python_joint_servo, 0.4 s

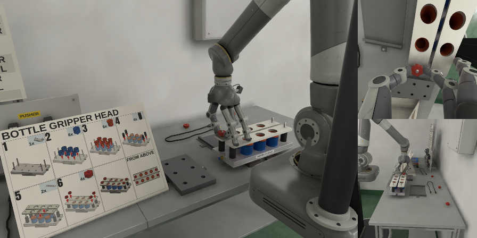R joints 9 1 13 131 -16 56 166, 422 23 130, -1 0 -100, -100 -7 1, 26, tips 0 -27 176, 30 95 176, 0 23 178, -30 95 176. Torso joints 750. Base. Camera -268 625 524, 80 -48 -36, -53 -85 -4
arm.servo_j([0.160, 0.018, 0.227, 2.292, -0.271, 0.978, 2.889])
arm.gripper.move(0.026)
arm.move_thumb(0.000, -0.027, 0.176)
arm.move_index(0.030, 0.095, 0.176)
arm.move_middle(0.000, 0.023, 0.178)
arm.move_ring(-0.030, 0.095, 0.176)
torso.move(0.750)
base.move(0.000, 0.000, 0.000)

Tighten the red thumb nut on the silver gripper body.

arm.servo_j([0.159, 0.015, 0.228, 2.291, -0.270, 0.980, 2.885])
arm.gripper.move(0.038)
arm.move_thumb(0.000, -0.033, 0.176)
arm.move_index(0.030, 0.102, 0.172)
arm.move_middle(0.000, 0.030, 0.178)
arm.move_ring(-0.030, 0.102, 0.172)
